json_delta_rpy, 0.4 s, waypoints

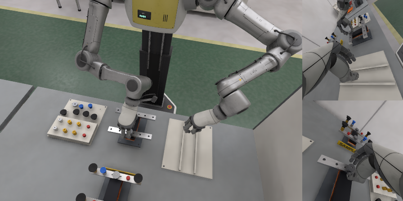R 605 4 106, 0 -1 -100, 98 -18 0, 36, tips 14 25 134, 26 77 136, 7 77 135, -11 45 64. L 540 296 134, 0 0 -100, -37 93 0, 40, tips 14 -23 134, 26 -79 135, 7 -79 135, -11 -43 71. Base. Camera 968 137 860, -59 -8 -80, -20 98 5

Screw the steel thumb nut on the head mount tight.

{"right": {"position": {"x": 0.2, "y": -1.3, "z": 0.4}, "rotation": {"roll": 0.6, "pitch": 0.1, "yaw": 50.2}, "thumb": {"thumb_x": 0.0, "thumb_y": 0.0, "thumb_z": 1.0}, "index": {"index_x": -0.2, "index_y": -0.7, "index_z": -0.1}, "middle": {"middle_x": 0.0, "middle_y": 0.0, "middle_z": 1.0}, "ring": {"ring_x": 0.0, "ring_y": -1.0, "ring_z": 6.0}}, "left": {"position": {"x": 0.3, "y": -0.6, "z": 0.3}, "rotation": {"roll": 0.1, "pitch": 0.0, "yaw": 0.0}, "thumb": {"thumb_x": 0.2, "thumb_y": -0.1, "thumb_z": 0.0}, "index": {"index_x": 0.0, "index_y": -0.1, "index_z": 0.0}, "middle": {"middle_x": 0.0, "middle_y": -0.1, "middle_z": 0.0}, "ring": {"ring_x": 0.0, "ring_y": 0.0, "ring_z": 0.1}}, "base": {"forward": -0.1, "left": -0.1, "turn_left": 0.0}}
